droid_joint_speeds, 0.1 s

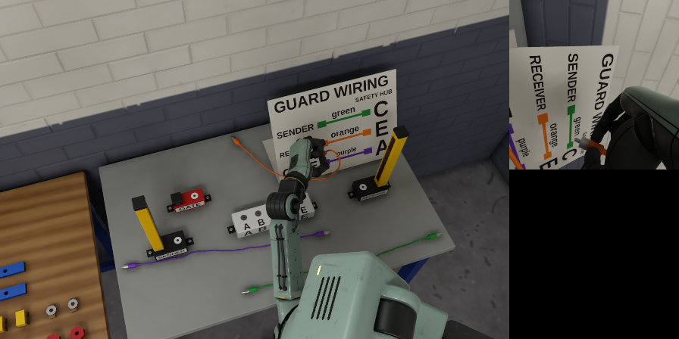R joints 58 10 115 -41 -53 -26, 276 -598 209, -51 -75 -43, 68 -65 32, 1, tips 24 41 128, 25 67 131, 8 54 76, -14 52 67. Torso joints 650. Base. Camera 98 188 1376, 24 -47 -85, -89 -45 -1

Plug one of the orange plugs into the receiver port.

[0.37, 0.03, -0.36, -0.15, 0.08, -0.16, 1.00, 0.000, 0.000, 0.000, 0.000, 0.000, 0.000, 0.000, 0.000, 0.000, 0.000, 0.000, 0.000, 0.000, 0.000, 0.000, 0.00]
